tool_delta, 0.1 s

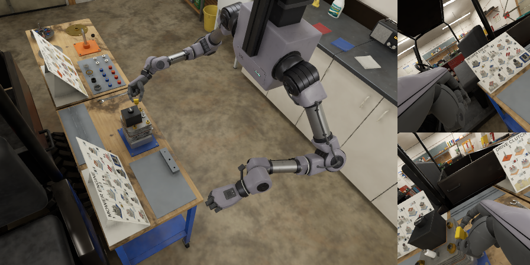R -240 1068 1039, 14 51 -85, -98 19 -4, 10, tips 14 29 123, 22 63 125, 5 45 63, -12 43 55, -28 40 51. L 136 1011 448, -35 94 -3, 87 34 36, 0, tips 21 -44 80, 20 -47 125, 5 -44 74, -11 -40 66, -27 -37 60. Base. Camera 1256, 7 78 62, 100 -9 0

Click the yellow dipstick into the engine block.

R504507507501500500490t503517495i498484494m500500500r500499500l500500500 L500500500500500500500t500499500i500500500m500500500r500500500l500500500 B500500500
